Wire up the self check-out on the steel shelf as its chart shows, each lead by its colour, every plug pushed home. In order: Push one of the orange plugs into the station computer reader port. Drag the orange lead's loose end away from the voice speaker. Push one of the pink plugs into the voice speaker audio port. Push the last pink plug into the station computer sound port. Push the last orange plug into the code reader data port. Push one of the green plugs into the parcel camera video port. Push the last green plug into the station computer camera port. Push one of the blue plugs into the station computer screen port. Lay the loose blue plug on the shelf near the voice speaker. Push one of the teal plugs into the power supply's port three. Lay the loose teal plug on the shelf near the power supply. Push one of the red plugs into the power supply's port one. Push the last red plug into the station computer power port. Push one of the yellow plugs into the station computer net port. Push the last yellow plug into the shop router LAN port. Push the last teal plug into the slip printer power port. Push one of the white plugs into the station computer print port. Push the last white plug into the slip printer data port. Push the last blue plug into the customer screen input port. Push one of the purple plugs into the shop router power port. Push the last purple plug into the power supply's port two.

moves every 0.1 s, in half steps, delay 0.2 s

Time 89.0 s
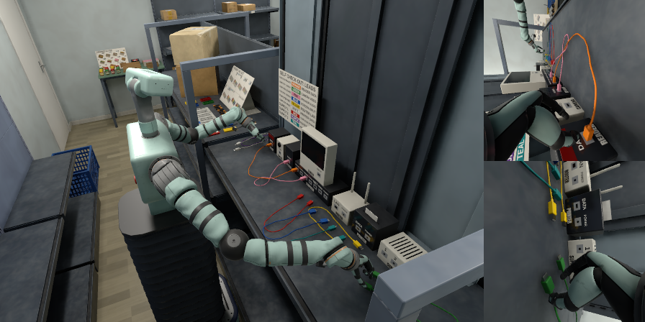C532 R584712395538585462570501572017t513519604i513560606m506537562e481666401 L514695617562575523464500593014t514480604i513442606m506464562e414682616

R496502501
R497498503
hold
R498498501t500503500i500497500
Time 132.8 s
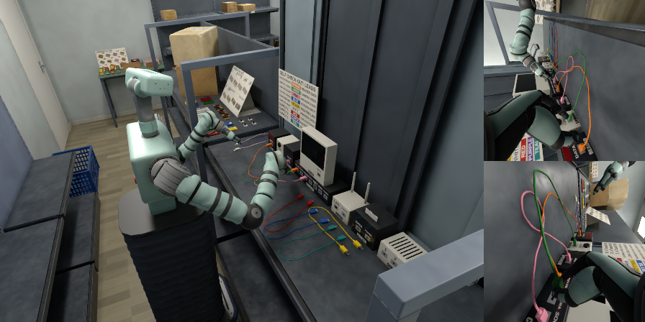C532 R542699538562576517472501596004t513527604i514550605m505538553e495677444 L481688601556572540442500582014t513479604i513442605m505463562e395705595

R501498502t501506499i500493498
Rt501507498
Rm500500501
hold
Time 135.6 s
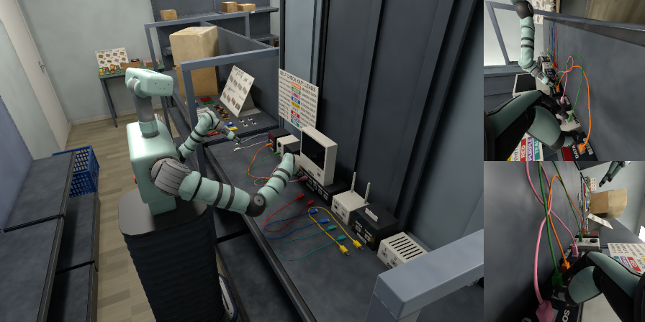C532 R554706543558579521466500594000t513530603i514548605m505538553e497675455 L481688601557572540443500582014t513479604i513442605m505463562e395705595

Rt500504499
Rm500500501
hold
hold
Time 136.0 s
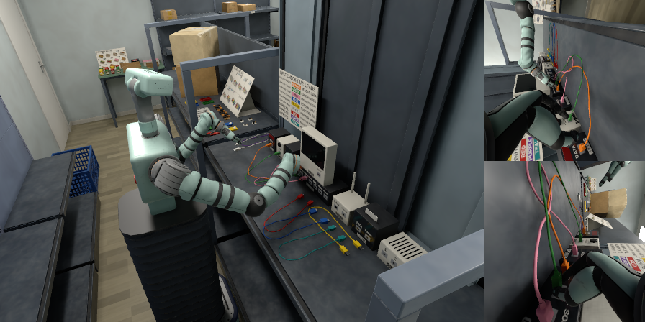C532 R554706543558579521466500594000t513530603i514548605m505538553e497675455 L480688601556572540442500582014t513479604i513442605m505463562e395705595

hold
hold
hold
hold
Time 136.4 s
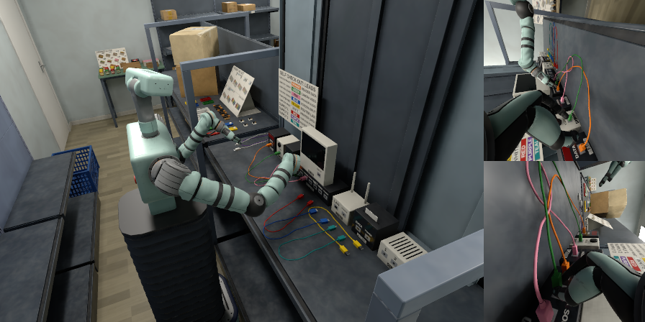C532 R554706543558579521466500594000t513530603i514548605m505538554e497675454 L480688601557572540442500582014t513479604i513442605m505463562e395705595

hold
hold
hold
hold
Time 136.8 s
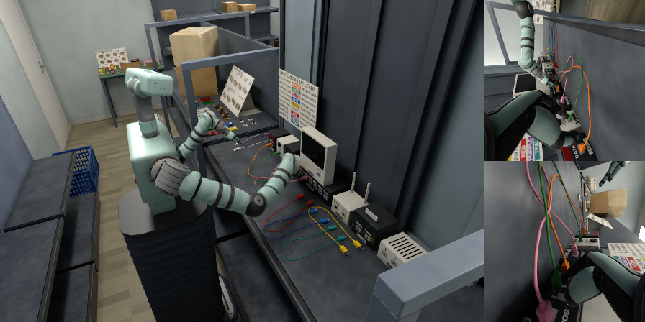C532 R554706543558579521466500594000t513530603i514548605m505538554e497675454 L480688601556572540442500582014t513479604i513442605m505463562e395705595

hold
hold
hold
hold
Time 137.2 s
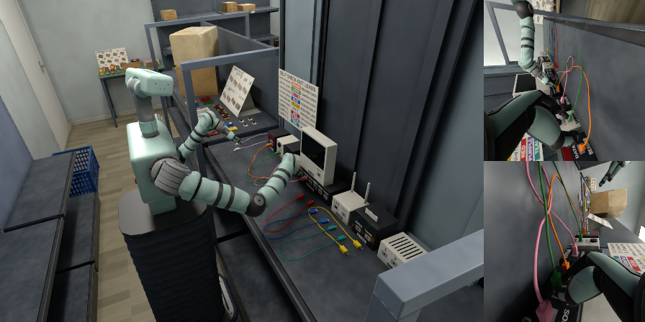C532 R554706543558579521466500594000t513530603i514548605m505538554e497675454 L480688601556572540442500582014t513479604i513442605m505463562e395705595

hold
R492496495
R485496493
R477496491
R472492489
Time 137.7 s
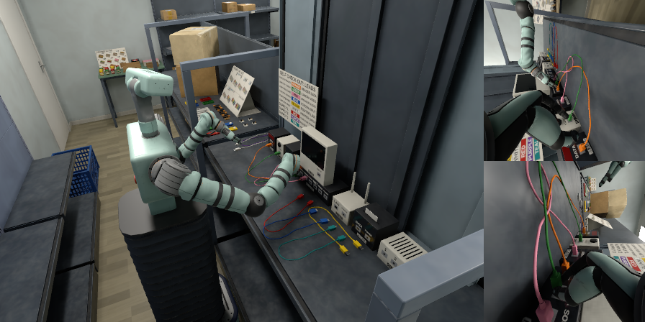C532 R553706543558579521466500594000t513530603i514548605m505538554e496675453 L481688601556572540443500582014t513479604i513442605m505463562e395705595

R472480487
R474470488t501507498i501493497
R479472491
R485478493
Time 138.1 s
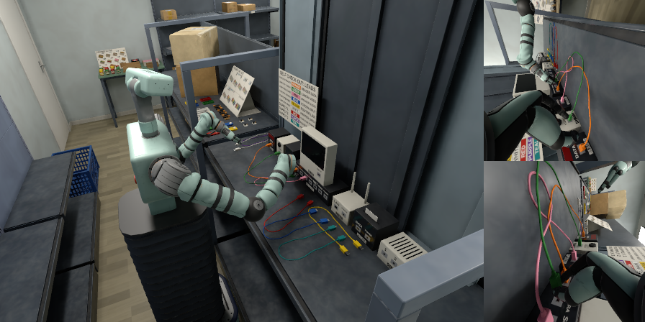C532 R547703541558578521466500594001t513529604i514549605m505538554e496676448 L480688601557572540443500582014t513479604i513442605m505463562e395705595

R490486497t501506498i501493498
hold
hold
hold
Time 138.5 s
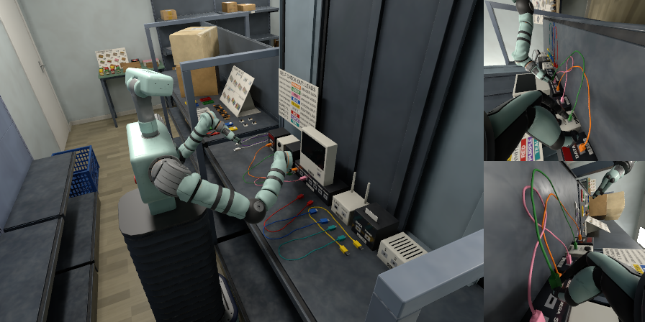C532 R545700540558579521466500594002t513529604i514549605m505538554e496675447 L480688601556572540442500582014t513479604i513442605m505463562e395705595

hold
hold
hold
hold
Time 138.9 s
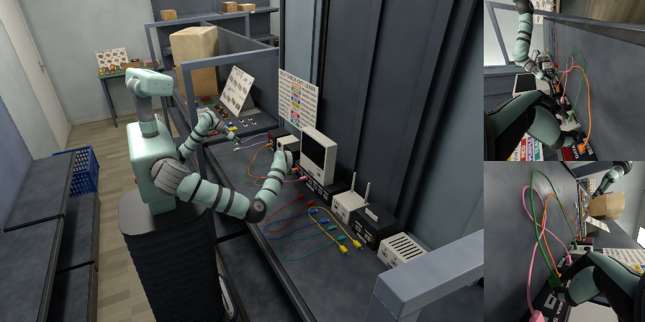C532 R545700540558579521466500594002t513528604i514549605m505538554e496675447 L481688601557572540443500582014t513479604i513442605m505463562e395705595

hold
hold
hold
hold
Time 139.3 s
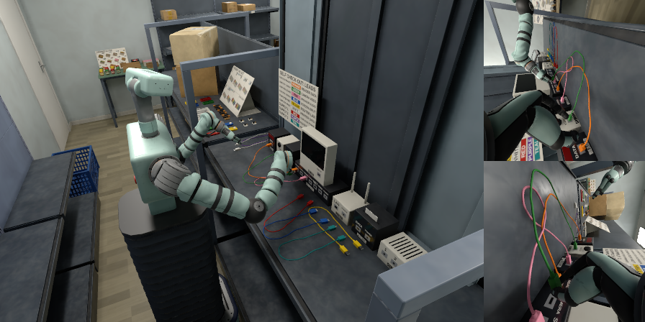C532 R545700540558579521466500594002t513528604i514549605m505538554e496675447 L481688601556572540442500582014t513479604i513442605m505463562e395705595

hold
hold
hold
hold
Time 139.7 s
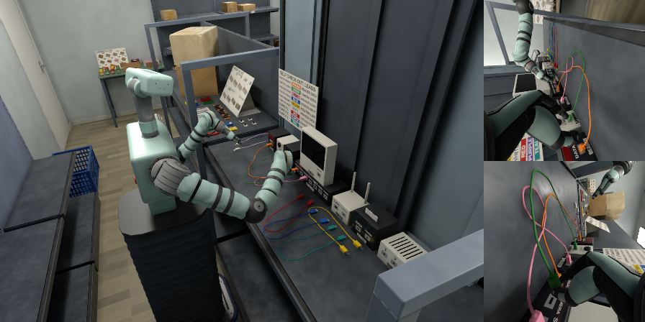C532 R545700540558579521466500594002t513528604i514549605m505538554e496675447 L481688601556572540442500582014t513479604i513442605m505463562e395705595

hold
hold
hold
hold
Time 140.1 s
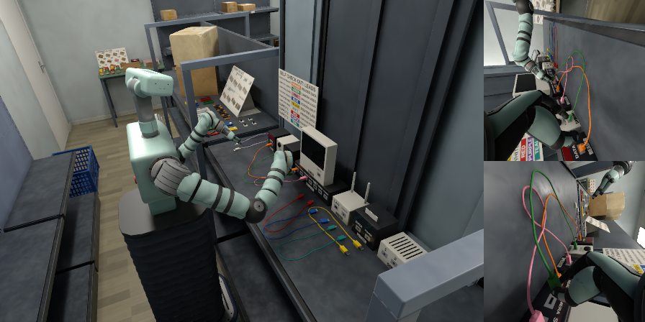C532 R545700540558579521466500594002t513528604i514549605m505538554e496675447 L481688601556572540442500582014t513479604i513442605m505463562e395705595

hold
hold
hold
hold
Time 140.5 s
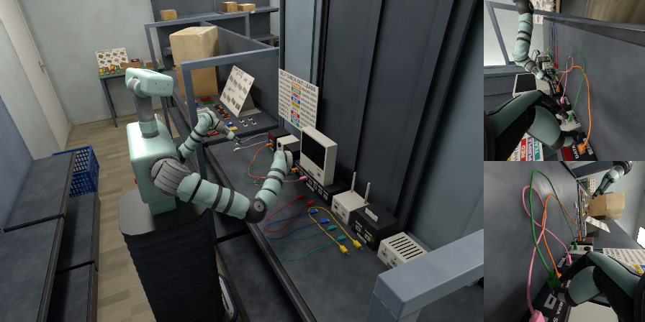C532 R545700540558579521466500594002t513528604i514549605m505538554e496675447 L481688601556572540442500582014t513479604i513442605m505463562e395705595

hold
hold
hold
hold
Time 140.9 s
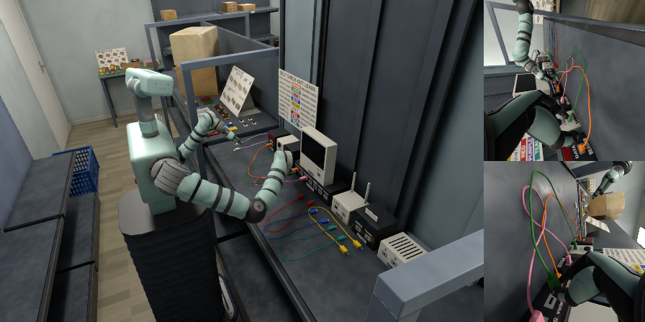C532 R545700540558579521466500594002t513528604i514549605m505538554e496675447 L481688601556572540442500582014t513479604i513442605m505463562e395705595

hold
hold
hold
hold
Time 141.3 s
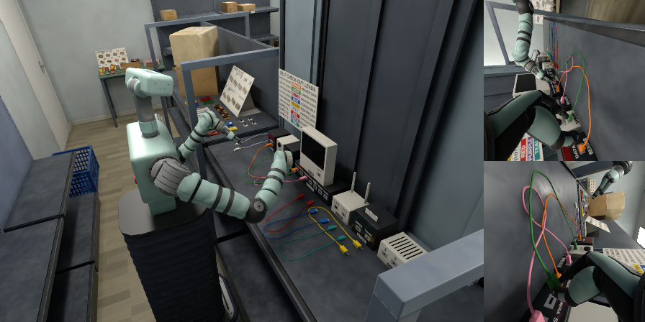C532 R545700540558579521466500594002t513528604i514549605m505538554e496675447 L481688601556572540442500582014t513479604i513442605m505463562e395705595

hold
hold
hold
hold
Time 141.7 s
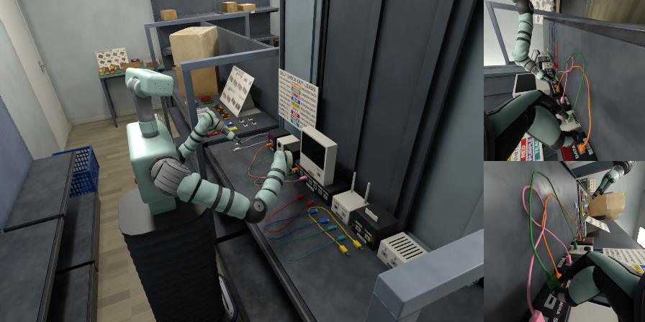C532 R545700540558579521466500594002t513528604i514549605m505538554e496675447 L481688601556572540442500582014t513479604i513442605m505463562e395705595

hold
hold
hold
hold
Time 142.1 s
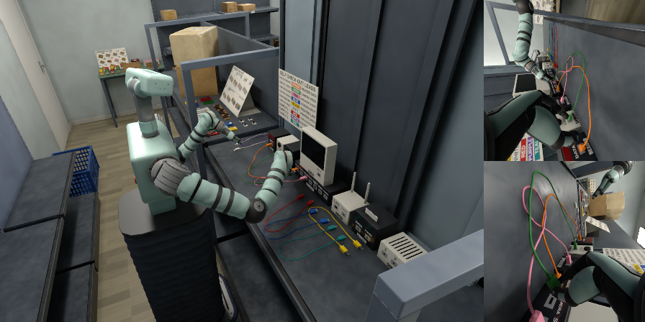C532 R545700540558579521466500594002t513528604i514549605m505538554e496675447 L481688601556572540442500582014t513479604i513442605m505463562e395705595

hold
hold
hold
hold
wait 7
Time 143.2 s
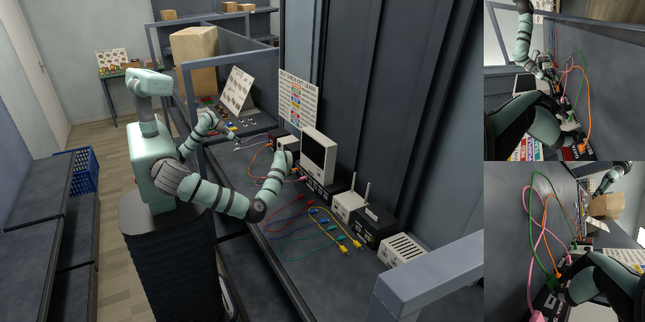C532 R545700540558579521466500594002t513528604i514549605m505538554e496675447 L481688601556572540442500582014t513479604i513442605m505463562e395705595

hold
hold
hold
hold
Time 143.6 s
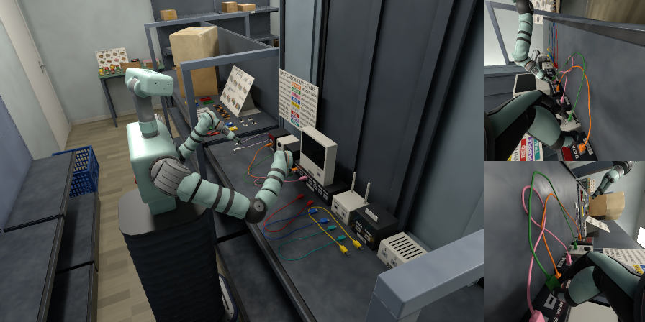C532 R545700540558579521466500594002t513528604i514549605m505538554e496675447 L481688601556572540442500582014t513479604i513442605m505463562e395705595

hold
Rt500506499
hold
R493496494500502500500
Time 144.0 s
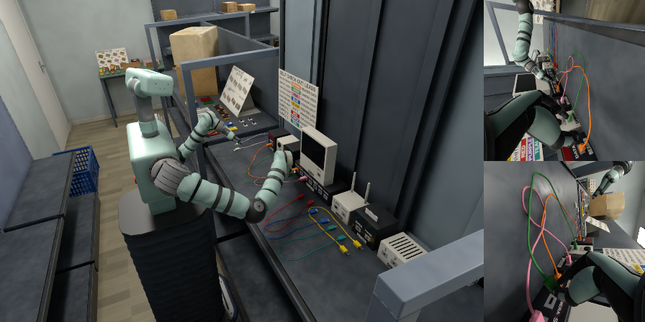C532 R545700540558579521466500594001t513529604i514547605m505538554e496675447 L480688601556572540442500582014t513479604i513442605m505463562e395705595

R485496489500504500500t500504499i500496499
R472498478499510498500t500505498i500495498m500500499
R459498466499518498500t499500502i499500502m500499509
R454504458499524498500
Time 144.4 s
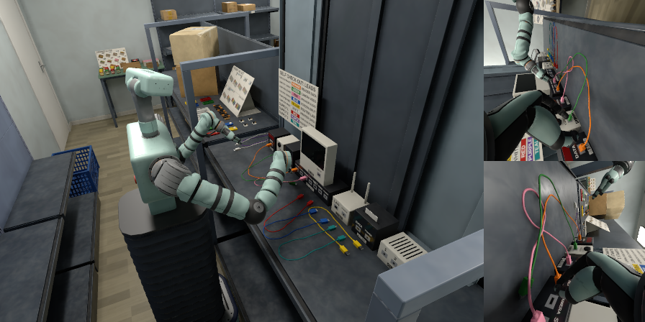C532 R543700538559579520468500595000t513533603i514543604m505538554e495677444 L481688601556572540443500582014t513479604i513442605m505463562e395705595

R454512451499530498500t500501501i500499501
R459518449499534498500t500503500
R464524450501534497500t501508497i502491497m500500499
R470530454501532497500t502514495i503485494m500500497
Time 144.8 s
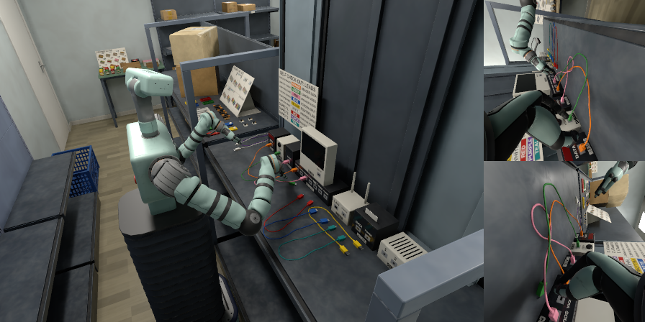C532 R533702529563578507488501599000t512533605i514544606m505536562e489684435 L480688601557572540443500582014t513479604i513442605m505463562e395705595

R475536462499528498500t502517493i503482492
R481538473499522498500m500500497
R487534483499514498500m500500497
R490526491497508499500i503485493
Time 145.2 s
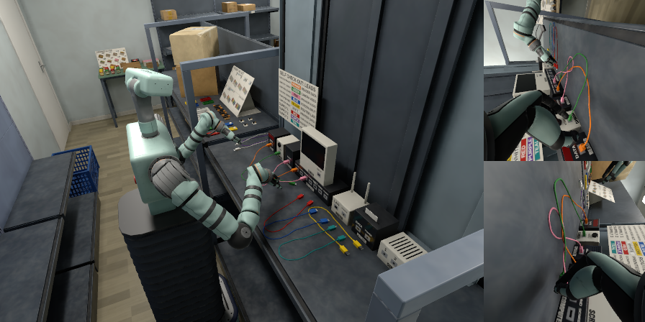C532 R528709519564577493510500599000t512535604i514541605m505537560e480692431 L480688601557572540443500582014t513479604i513442605m505463562e395705595

R495516493t503515494m500500497
R497506497500502500500
Rt504517494i503484493m500500497
hold
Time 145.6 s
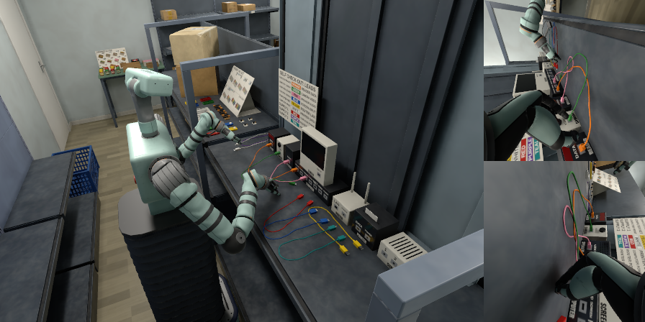C532 R526715517564576489516501599000t510535604i514541605m505537556e477695431 L481688601556572540442500582014t513479604i513442605m505463562e395705595

Rt504516494i503486493m500500498
Rt503503500i500501500m500501501
Rt503506499i500498499m500500504
Rt504519493i503484493m500500502
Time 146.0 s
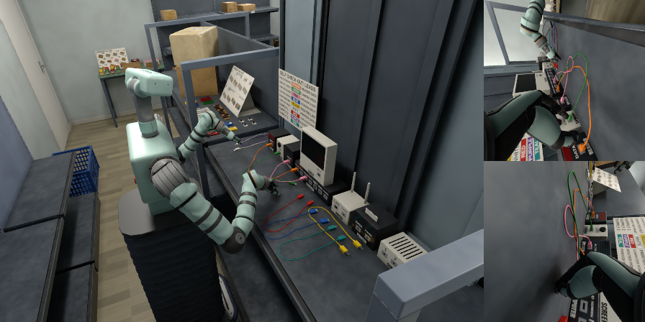C532 R526715517564576489516500599000t510535605i514541605m505537554e477695431 L480688601557572540442500582014t513479604i513442605m505463562e395705595

R499500498t503519493i503484493
Rt503509496i502492497m500500501
Rt503493499i499509500m500500504
Rt503483500i498518500m500500505
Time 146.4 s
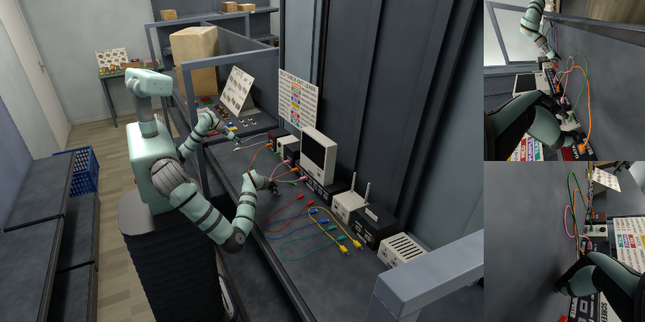C532 R526715517564576489516500599000t509537604i514542605m505537556e477695431 L480688601556572540442500582014t513479604i513442605m505463562e395705595

Rt503483500i498519500m500500505
Ri498519500m500500502
Rt500494500i499513499m500500501
Rt500497500i499509499
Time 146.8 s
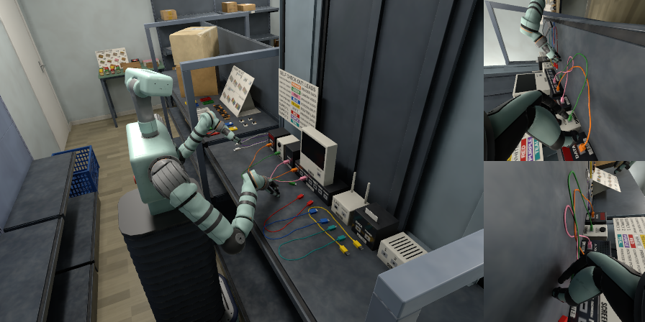C532 R526715517564576489516500599011t512522604i513556605m506537562e477695431 L480688601557572540442500582014t513479604i513442605m505463562e395705595

Ri500501500
Rt501498500i500496501
Ri501494501
Rt502498501
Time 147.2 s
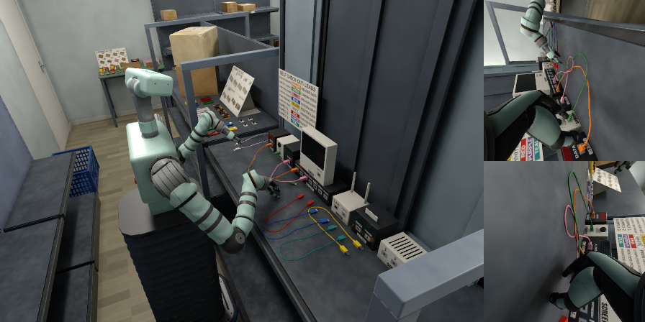C532 R526715517564576489516501599019t512519604i512566604m506537562e477695431 L480688601557572540442500582014t513479604i513442605m505463562e395705595

R499494498t501501500i501498500
R495484498t501509499i501493499m500500499
R491468499t501515497i501488498m500500497
R487446501t501515496i501486497
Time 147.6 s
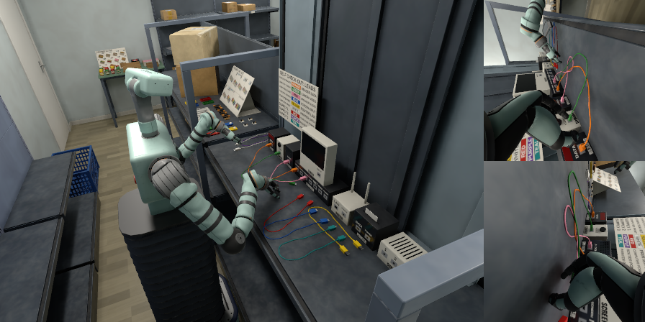C532 R526714517564576489516501599018t513518604i513561605m506537562e477695431 L480688601556572540442500582014t513479604i513442605m505463562e395705595

R484434504t499494501i499504501m500500502
R486444503t499489502m500500502
R491462499
R495480498t500494501m500500501
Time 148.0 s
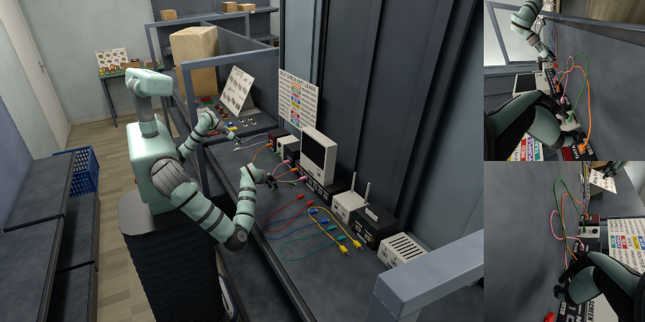C532 R523703518564576489516500599005t513528603i513553604m506536561e480693433 L481688601557572540442500582014t513479604i513442605m505463562e395705595

Ri500501500
R499496498
hold
R496496501t500504500i500497500
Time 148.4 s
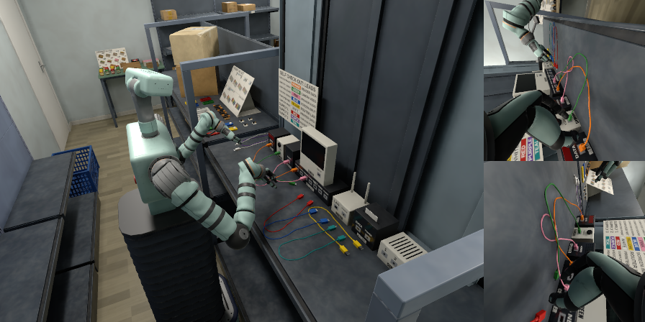C532 R523700518564576489516500599017t512518604i513560605m506536562e481692433 L481688601556572540442500582014t513479604i513442605m505463562e395705595

R492496512501500502500
R484492525502500506500t501510498i501492498m500500498
R472490545502502512500t500501500i500499500m499500500
R463490561502504516500t501506499i501494499m500500499
R458494570503504518500t500498501i500502501m500500501
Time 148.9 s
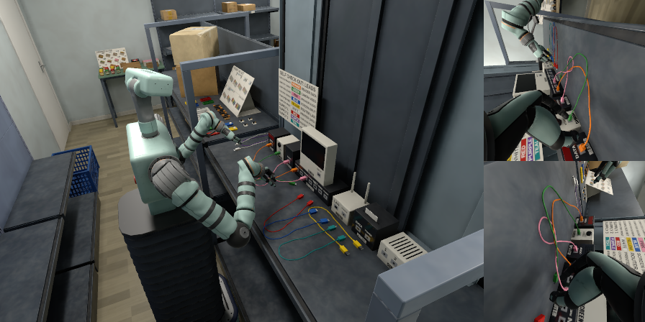C532 R520699522561578490516500599009t513524604i513555604m506536562e482693440 L481688601556572540442500582014t513479604i513442605m505463562e395705595

R454502571505504519500t500504499i500496499
R457514568505504518500t499497501i499502501
R463522559504502516500
R473518540504500511500
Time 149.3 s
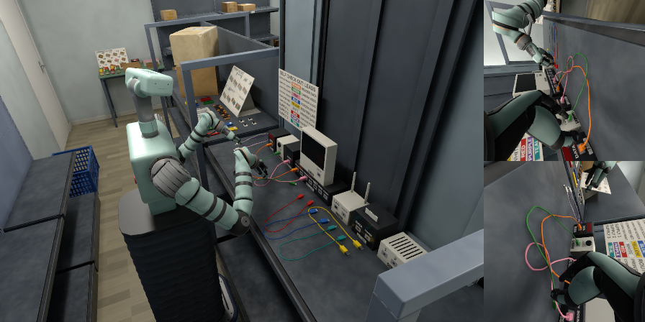C532 R511700537549587490520500598006t513526604i513554605m506536562e480695456 L481688601556572540442500582014t513479604i513442605m505463562e395705595

R483510523503500507500t500498500i500501500
R492504507e504494505
hold
hold
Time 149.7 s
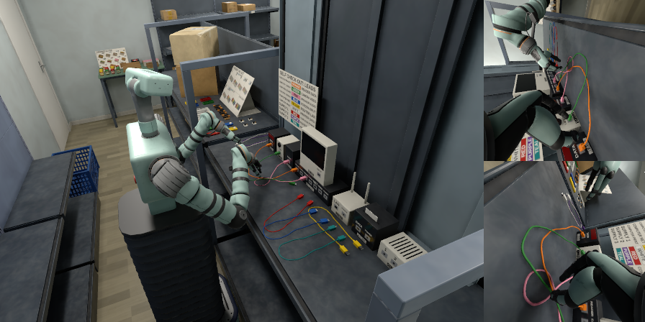C532 R506704546542590490521501598011t512523605i513556605m506536562e479695462 L480688601557572540442500582014t513479604i513442605m505463562e395705595

R499496498
Rt500502500i500499500
R497500499t501506499i501495499m500500499
R497504497499498498500t500502500i500498500m499500500
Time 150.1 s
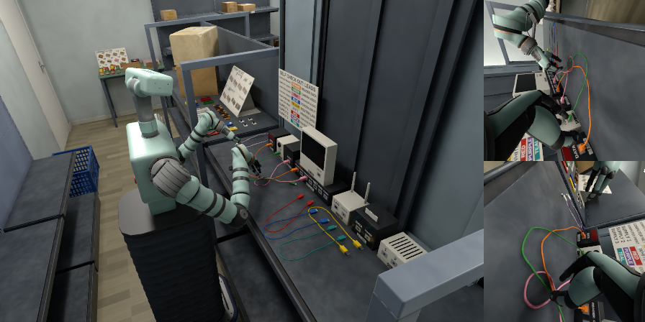C532 R506704546542590491521500598010t513523604i513555605m506536562e479694461 L480688601557572540442500582014t513479604i513442605m505463562e395705595

R499508496499496496500t500504499i500496499
R499510496500496494500t500500501i499500500m500500501
R499512496500496494500t500502499i500497499m501500500
R497514497500496496500t501506498i501494498m500500498
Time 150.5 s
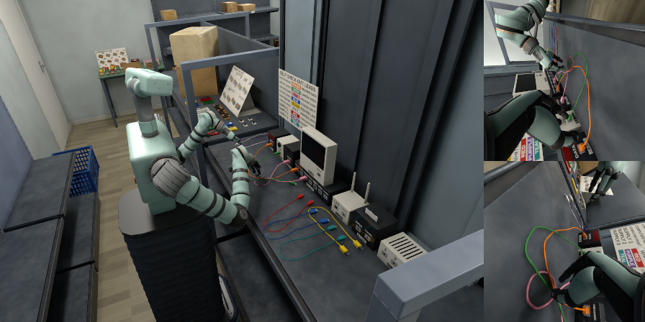C532 R506706546545589491518500598005t513527604i513552605m505536562e479695460 L480688601557572540442500582014t513479604i513442605m505463562e395705595

R497516497t500502500i500499500m500501500
R497518497499498498500t500504499i500497499m500500499
R499518496t500506499i501495499m500500497
R499518498t499496501i499503501m500500501
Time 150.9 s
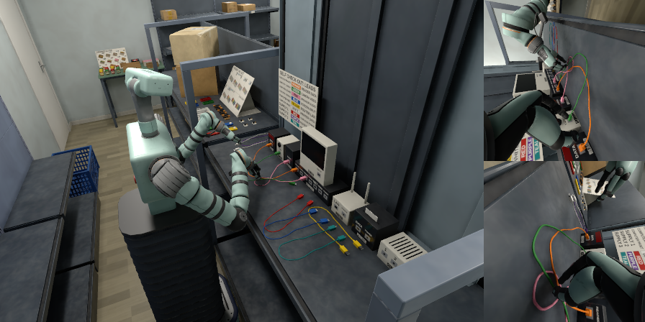C532 R506710546547588492516500599001t513530604i513549604m505537561e478696458 L480688601557572540442500582014t513479604i513442605m505463562e395705595

R499516498i499505502
R499510498m500500502
Rm500500501
hold
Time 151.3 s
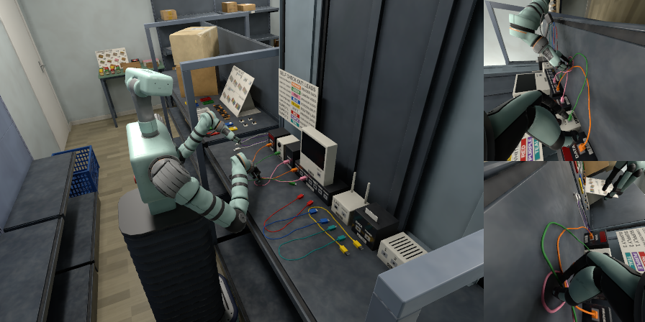C532 R506714546547588492516501599005t512527604i513552605m505537562e478696457 L480688601556572540442500582014t513479604i513442605m505463562e395705595

Rt500504500i500496500
Rt501506500i501495500
Ri501494500
Rt500505500i501494500
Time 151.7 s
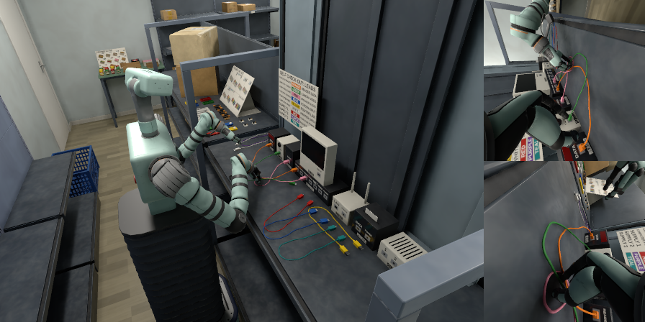C532 R506714546547588492516501599002t512529605i513550606m505536562e478696457 L480688601557572540442500582014t513479604i513442605m505463562e395705595

Rt500504500i501494500
Rt500504500
Rt500502500i500497499
Rt500506498i501492497m500500499
